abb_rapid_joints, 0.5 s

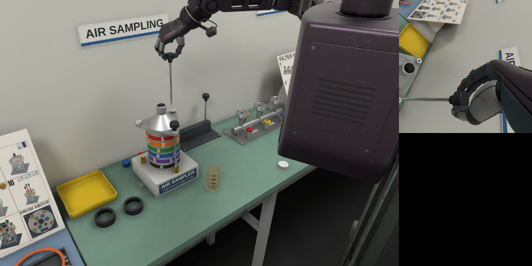R joints 103 68 -101 110 72 -50 -4, 538 -265 1194, 31 -29 -91, 71 71 1, 21, tips 13 21 104, 20 54 105, 5 55 105, -9 35 47, -18 35 43. Torso joints 825. Base. Camera 47 478 1487, 39 -75 -54, -88 -47 1
MoveAbsJ [102.7,68.4,-100.8,110.1,72.2,-50.2,-3.8], vmax, fine, tool0;
g_MoveTo 20.7;
Set_thumb [12.6,21.1,104.2];
Set_index [20.2,54.4,105.3];
Set_middle [5.3,54.5,105.0];
Set_ring [-8.7,35.2,46.8];
Set_little [-18.4,35.3,42.6];
Set_torso [824.9];
Set_base [0.0,0.0,0.0];

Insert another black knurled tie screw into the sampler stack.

MoveAbsJ [101.1,69.0,-101.3,110.1,70.8,-48.6,-3.6], vmax, fine, tool0;
g_MoveTo 6.0;
Set_thumb [14.6,41.6,98.2];
Set_index [18.3,42.8,101.6];
Set_middle [5.2,44.1,100.9];
Set_ring [-8.9,35.4,46.7];
Set_little [-18.1,35.3,42.5];
